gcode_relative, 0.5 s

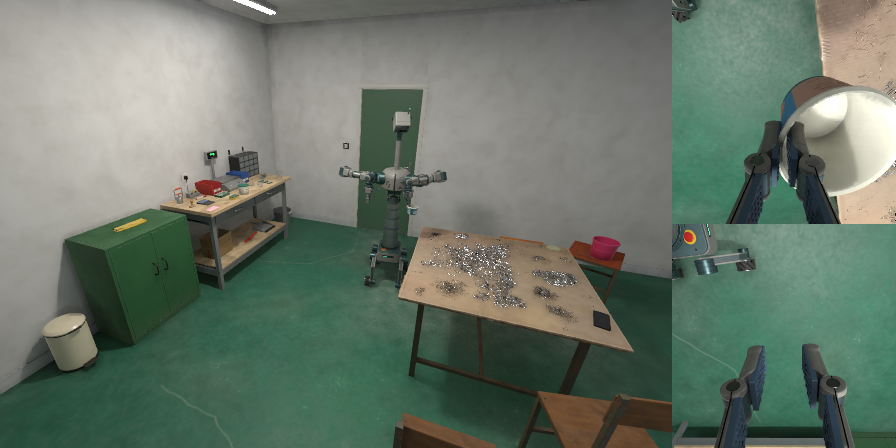R 433 -205 1043, 1 0 -100, 100 -7 1, 30. L 482 155 1042, 6 11 -99, 37 92 12, 4. Base. Camera 3107 159 1958, -89 -22 -39, -24 97 1

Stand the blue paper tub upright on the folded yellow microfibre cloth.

T1 G91 G1 X0.1 Y-0.3 Z-0.1
T2 G91 G1 X0.1 Y-0.3 Z0.0 A0.0 B0.0 C0.0 S0.0
M100 (base) 104.6 -101.1 -6.7
